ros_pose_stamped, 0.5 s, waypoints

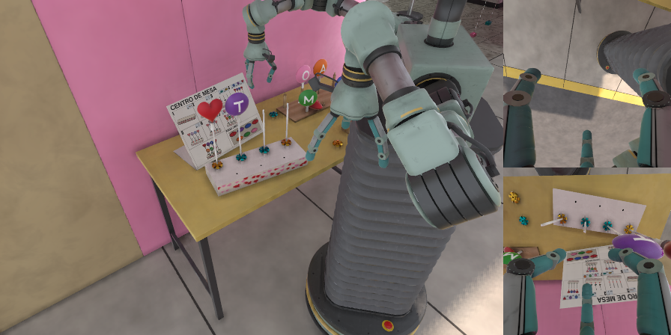R 543 -234 385, 1 0 -100, 97 26 1, 72, tips 0 -44 146, 38 22 147, -38 22 147. L 242 339 545, 0 0 -100, 0 -100 0, 142, tips 0 82 147, 71 -41 147, -71 -41 147. Base. Camera 309 924 988, 17 -73 -66, -98 -19 -4
right_pose: {position: {x: 0.5428, y: -0.2344, z: 0.3853}, orientation: {x: 0.610, y: 0.793, z: 0.004, w: 0.006}}
right_gripper: {position: 0.0723}
right_thumb: {thumb_x: 0.0000, thumb_y: -0.0440, thumb_z: 0.1464}
right_index: {index_x: 0.0380, index_y: 0.0223, index_z: 0.1465}
right_middle: {middle_x: -0.0384, middle_y: 0.0222, middle_z: 0.1467}
left_pose: {position: {x: 0.2416, y: 0.3393, z: 0.5448}, orientation: {x: 1.000, y: 0.001, z: -0.001, w: 0.000}}
left_gripper: {position: 0.1421}
left_thumb: {thumb_x: 0.0000, thumb_y: 0.0820, thumb_z: 0.1466}
left_index: {index_x: 0.0711, index_y: -0.0410, index_z: 0.1465}
left_middle: {middle_x: -0.0711, middle_y: -0.0410, middle_z: 0.1465}
base: {forward: 0.0000, left: 0.0000, turn_left: 0.000}

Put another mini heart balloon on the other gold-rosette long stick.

right_pose: {position: {x: 0.5282, y: -0.3046, z: 0.3093}, orientation: {x: 0.554, y: 0.832, z: 0.018, w: 0.013}}
right_gripper: {position: 0.0728}
right_thumb: {thumb_x: 0.0000, thumb_y: -0.0442, thumb_z: 0.1465}
right_index: {index_x: 0.0382, index_y: 0.0226, index_z: 0.1466}
right_middle: {middle_x: -0.0387, middle_y: 0.0224, middle_z: 0.1468}
left_pose: {position: {x: 0.2422, y: 0.3399, z: 0.5445}, orientation: {x: 1.000, y: 0.001, z: -0.001, w: 0.000}}
base: {forward: 0.0000, left: -0.0001, turn_left: 0.000}
